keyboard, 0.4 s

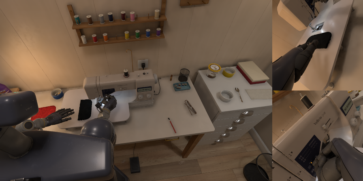R -234 821 644, -47 24 85, 88 1 48, 0, tips 21 44 80, 18 46 124, 6 44 74, -10 40 66, -22 39 60. L -527 906 475, 5 99 15, -61 15 -78, 29, tips 56 -104 74, 27 -144 97, 4 -153 101, -18 -145 98, -40 -123 85. Base. Camera 1749, -3 77 64, 100 4 0

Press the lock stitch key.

R> d1 s10 index 0 -2 -1 L> x1
